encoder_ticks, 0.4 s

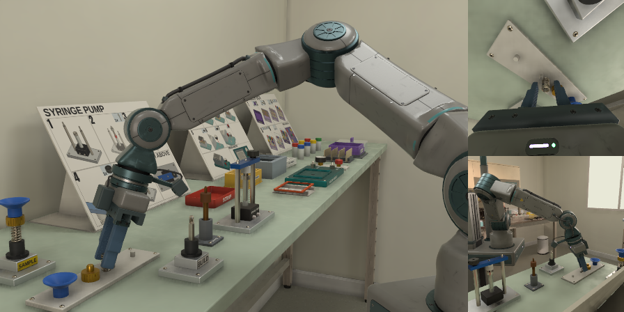R joints 84 58 66 99 -55 46 -11, 532 -339 32, 33 5 -94, -17 99 0, 32. Torso joints 533. Camera 582 462 318, -32 -94 -15, -95 32 1
2999,2709,2800,3170,1423,2569,1923,32,533

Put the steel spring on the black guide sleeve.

3000,2702,2802,3170,1428,2571,1931,8,533
